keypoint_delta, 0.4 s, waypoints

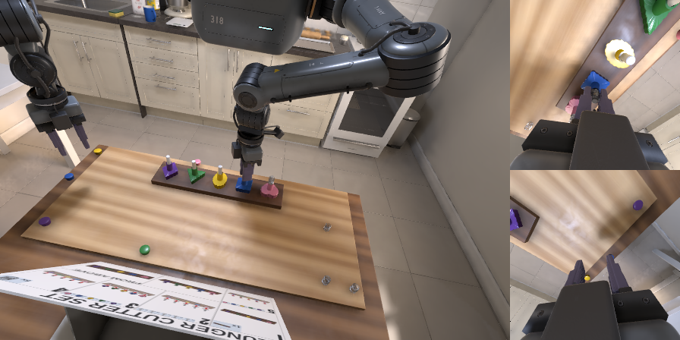R -427 446 506, 0 100 0, -76 0 -65, 42. L 31 514 522, 0 100 0, -27 0 96, 16. Base. Camera 604, 8 69 72, 99 -11 0

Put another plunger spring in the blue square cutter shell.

R500500500500500500500500500 L500500500493500525507500475 B500500500
